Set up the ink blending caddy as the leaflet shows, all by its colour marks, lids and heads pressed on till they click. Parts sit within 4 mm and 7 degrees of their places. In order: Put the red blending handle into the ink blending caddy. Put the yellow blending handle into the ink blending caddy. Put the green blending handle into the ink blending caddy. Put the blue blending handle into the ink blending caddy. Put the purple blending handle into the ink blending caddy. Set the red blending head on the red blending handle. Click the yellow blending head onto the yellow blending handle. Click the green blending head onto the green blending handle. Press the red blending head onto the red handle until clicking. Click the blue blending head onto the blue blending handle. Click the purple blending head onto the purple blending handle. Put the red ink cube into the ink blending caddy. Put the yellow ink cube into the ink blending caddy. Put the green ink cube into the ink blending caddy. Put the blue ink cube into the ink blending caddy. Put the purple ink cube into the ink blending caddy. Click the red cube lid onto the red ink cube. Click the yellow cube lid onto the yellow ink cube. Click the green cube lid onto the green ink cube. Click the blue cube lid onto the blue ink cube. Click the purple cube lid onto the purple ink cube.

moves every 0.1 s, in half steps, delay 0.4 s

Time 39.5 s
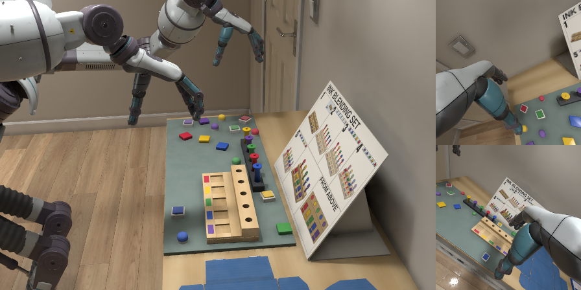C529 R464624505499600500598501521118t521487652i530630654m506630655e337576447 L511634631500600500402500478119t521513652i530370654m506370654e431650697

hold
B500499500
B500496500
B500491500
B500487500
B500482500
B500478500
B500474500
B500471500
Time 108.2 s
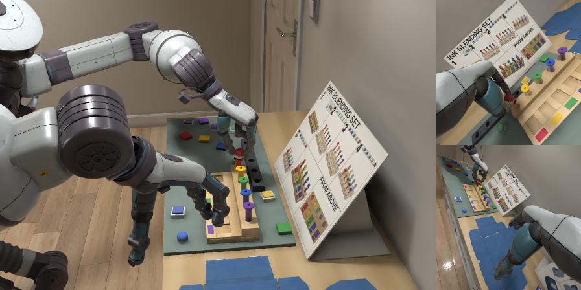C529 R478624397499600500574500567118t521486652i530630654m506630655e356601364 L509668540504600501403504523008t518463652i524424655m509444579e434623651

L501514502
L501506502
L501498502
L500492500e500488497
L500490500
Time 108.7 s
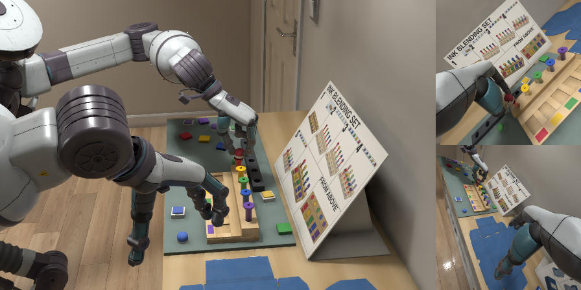C529 R478624397499600500574500567118t521486652i530630654m506630655e356601364 L508668540504600502403504523008t518463652i524424655m509444579e434623651

L500490500
hold
hold
hold
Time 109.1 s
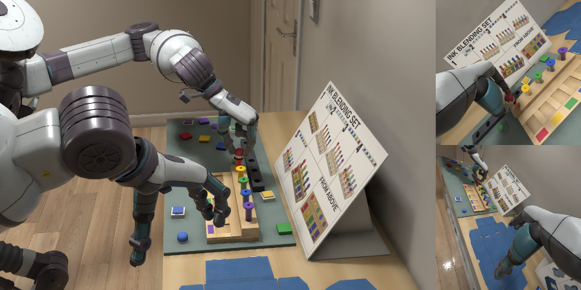C529 R479624397499600500574501567118t521486652i530630654m506630655e356601364 L509667540504600502403503523008t518463653i524425655m509444579e434623651

L500506500504500499500
L499512498507500499500
L499516498
L502516499503500500500
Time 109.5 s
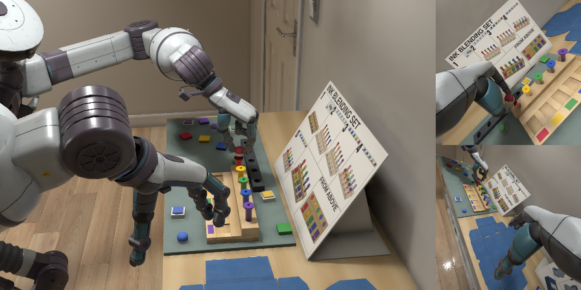C529 R479624397499600500574501567118t521486652i530630654m506630655e356601364 L509666540504600502403503524008t518463653i524425655m509444579e434621651

L500516500
L500522500
L500526500
L501528502
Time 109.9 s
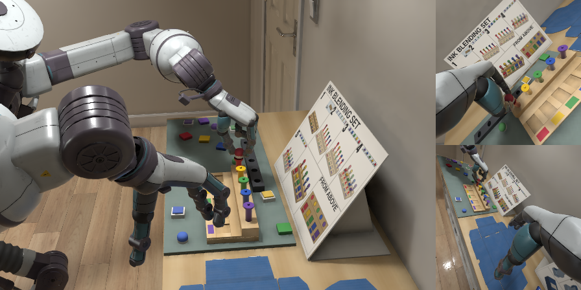C529 R479624397499600500574501567118t521486652i530630654m506630655e356601364 L509668540504600505403503524008t518463653i524425655m509444579e435621650

L501528502
hold
hold
L501522502
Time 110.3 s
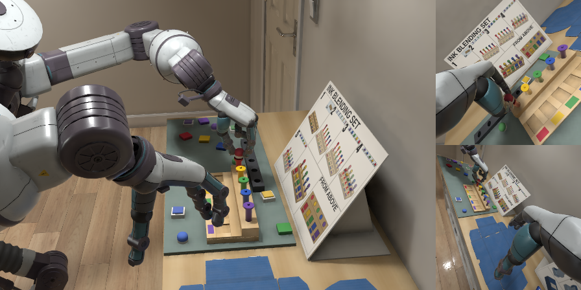C529 R478624397499600500574500567118t521486652i530630654m506630655e356601364 L508668540505600505403503524008t517463652i524424655m509444579e435622650

L501514502
L501508502
L501502502
L501500502
L500498500
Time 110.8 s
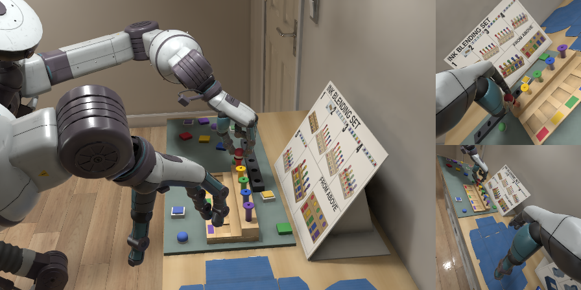C529 R478624397499600500574500567118t521486652i530630654m506630655e356601364 L508668540505600505403503524008t517463652i524424655m509444579e435622650

L500496500504500502500
L500498500508500504500e507484486
hold
hold
